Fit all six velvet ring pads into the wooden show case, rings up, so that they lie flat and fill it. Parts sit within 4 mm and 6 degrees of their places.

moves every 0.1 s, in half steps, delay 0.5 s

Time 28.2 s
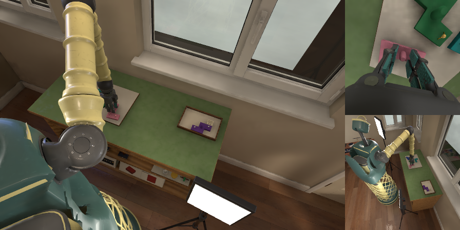C556 R416790454500600500524500597030e418613441

hold
hold
hold
R497492499
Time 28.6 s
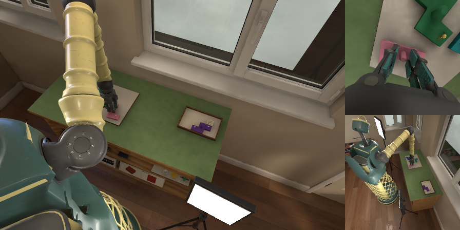C556 R416790454500600500524500597020e419613441

R497476499
R501454497500502500500
R509434496500504500500
R531430496500510500500
R563440496500520500500
R589458497500528500500
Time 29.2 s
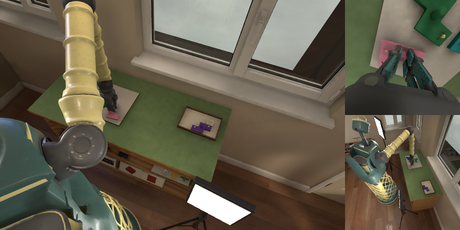C556 R416789454500600500524500597014e419612441

R605480495499532498500
R610494495499532498500
R607498494500532500500
R607498494500532500500
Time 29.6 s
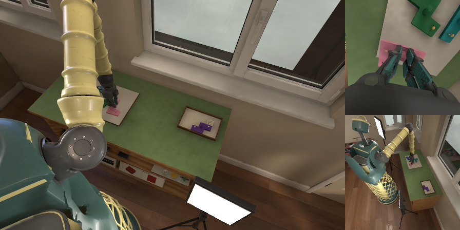C556 R421775453500600500530500595014e422600436

R609498493499532498500e575502494
R610500495499534498500e574502490
R606498496499534498500e577504487
R609500493499532498500e578506484
